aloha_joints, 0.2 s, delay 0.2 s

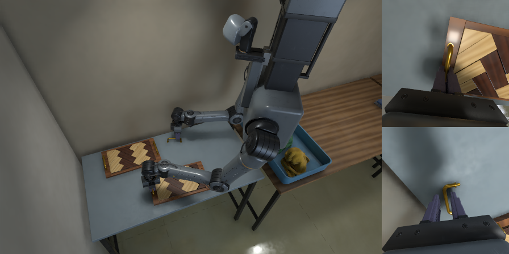R joints 5 0 -13 88 19 -93 -17, 454 -185 37, 0 0 -100, -19 98 0, 28. L joints 15 0 -5 77 17 -92 106, 519 230 46, 0 1 -100, -89 -45 -1, 9. Torso joints 510. Camera 244 831 1305, 8 -66 -75, -99 -16 4
[0.267, -0.008, -0.096, 1.337, 0.288, -1.602, 1.849, 0.09, 0.087, -0.002, -0.224, 1.538, 0.333, -1.624, -0.298, 0.29, 0.510]

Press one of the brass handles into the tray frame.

[0.265, -0.015, -0.083, 1.338, 0.285, -1.598, 1.842, 0.25, 0.086, -0.002, -0.224, 1.538, 0.333, -1.624, -0.298, 0.29, 0.510]
